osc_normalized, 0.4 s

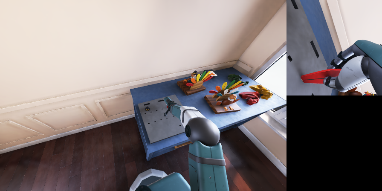R 379 662 105, 48 19 -86, -6 98 18, 12, tips 16 34 124, 21 61 126, 4 60 126. Base. Head 70 50. Camera -34 246 855, 22 60 -77, 94 -34 0

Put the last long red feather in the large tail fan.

[0.000, 0.000, 0.000, 0.000, 0.000, 0.000, 1.00, -0.005, 0.041, 0.001, 0.000, -0.047, 0.001, 0.000, -0.051, 0.001, 0.000, 0.000, 0.000, 0.000, 0.000]
